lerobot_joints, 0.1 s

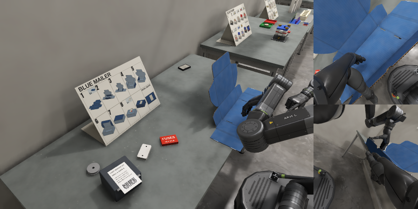R joints -48 40 9 131 95 -47 -81, 174 -180 760, 16 39 -91, 36 84 42, 0, tips 56 104 74, 27 144 97, 5 40 64, -10 38 59, -24 37 54. L joints 57 31 -74 133 42 -103 77, 307 57 845, -26 5 -96, -95 18 27, 96, tips 14 25 118, 21 -104 125, 4 -106 125, -13 -107 122, -28 -104 102. Torso joints 270. Base. Camera 198 1049 1550, 48 -64 -60, -79 -61 1
{"right_j1.pos": -48.5, "right_j2.pos": 39.8, "right_j3.pos": 9.3, "right_j4.pos": 131.0, "right_j5.pos": 95.4, "right_j6.pos": -46.9, "right_j7.pos": -80.8, "right_grip.pos": 0, "right_thumb_x.pos": 55.7, "right_thumb_y.pos": 103.5, "right_thumb_z.pos": 74.4, "right_index_x.pos": 26.6, "right_index_y.pos": 143.5, "right_index_z.pos": 96.6, "right_middle_x.pos": 5.1, "right_middle_y.pos": 39.8, "right_middle_z.pos": 63.9, "right_ring_x.pos": -10.0, "right_ring_y.pos": 37.7, "right_ring_z.pos": 58.8, "right_little_x.pos": -24.0, "right_little_y.pos": 36.8, "right_little_z.pos": 54.4, "left_j1.pos": 57.0, "left_j2.pos": 30.9, "left_j3.pos": -73.9, "left_j4.pos": 133.0, "left_j5.pos": 42.1, "left_j6.pos": -103.2, "left_j7.pos": 76.9, "left_grip.pos": 100, "left_thumb_x.pos": 13.7, "left_thumb_y.pos": 24.7, "left_thumb_z.pos": 117.7, "left_index_x.pos": 21.1, "left_index_y.pos": -104.3, "left_index_z.pos": 124.7, "left_middle_x.pos": 4.1, "left_middle_y.pos": -106.4, "left_middle_z.pos": 125.5, "left_ring_x.pos": -12.5, "left_ring_y.pos": -106.8, "left_ring_z.pos": 121.8, "left_little_x.pos": -28.3, "left_little_y.pos": -104.4, "left_little_z.pos": 102.2, "t1.pos": 269.8, "forward.pos": 0.0, "left.pos": 0.0, "turn_left.pos": 0.0}

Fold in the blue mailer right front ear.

{"right_j1.pos": -48.4, "right_j2.pos": 39.8, "right_j3.pos": 9.2, "right_j4.pos": 130.9, "right_j5.pos": 95.3, "right_j6.pos": -46.9, "right_j7.pos": -80.8, "right_grip.pos": 0, "right_thumb_x.pos": 55.9, "right_thumb_y.pos": 103.3, "right_thumb_z.pos": 74.3, "right_index_x.pos": 26.7, "right_index_y.pos": 143.8, "right_index_z.pos": 96.4, "right_middle_x.pos": 5.1, "right_middle_y.pos": 39.8, "right_middle_z.pos": 63.8, "right_ring_x.pos": -10.0, "right_ring_y.pos": 37.8, "right_ring_z.pos": 58.9, "right_little_x.pos": -24.0, "right_little_y.pos": 36.9, "right_little_z.pos": 54.4, "left_j1.pos": 55.5, "left_j2.pos": 31.3, "left_j3.pos": -75.9, "left_j4.pos": 132.3, "left_j5.pos": 39.3, "left_j6.pos": -101.3, "left_j7.pos": 76.9, "left_grip.pos": 100, "left_thumb_x.pos": 14.1, "left_thumb_y.pos": 26.9, "left_thumb_z.pos": 116.8, "left_index_x.pos": 21.0, "left_index_y.pos": -105.7, "left_index_z.pos": 124.4, "left_middle_x.pos": 3.6, "left_middle_y.pos": -106.2, "left_middle_z.pos": 124.9, "left_ring_x.pos": -12.5, "left_ring_y.pos": -107.3, "left_ring_z.pos": 121.8, "left_little_x.pos": -28.2, "left_little_y.pos": -104.0, "left_little_z.pos": 102.5, "t1.pos": 270.0, "forward.pos": 0.0, "left.pos": 0.0, "turn_left.pos": 0.0}
